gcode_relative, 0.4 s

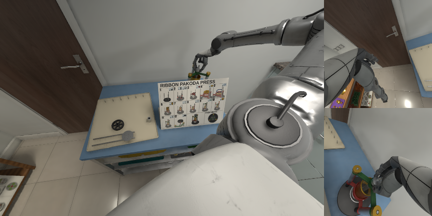R 538 -654 229, -1 0 -100, 100 10 -1, 23, tips 16 32 134, 26 71 136, 7 71 135, -11 44 67. L 582 313 465, 0 0 -100, -100 0 0, 104, tips 9 10 133, 25 -112 135, 7 -113 135, -11 -113 131. Base. Head -35 50. Camera 117 -45 641, 52 -37 -77, -57 -82 0

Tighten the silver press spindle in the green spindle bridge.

T1 G91 G1 X0.2 Y1.1 Z0.2 A0.0 B0.0 C-30.7 S7.8
T1 M100 (thumb) 0.3 1.0 -0.2
T1 M100 (index) -0.1 -1.0 0.1
T1 M100 (ring) 0.0 1.0 -2.8
T2 G91 G1 X0.3 Y-0.4 Z0.0
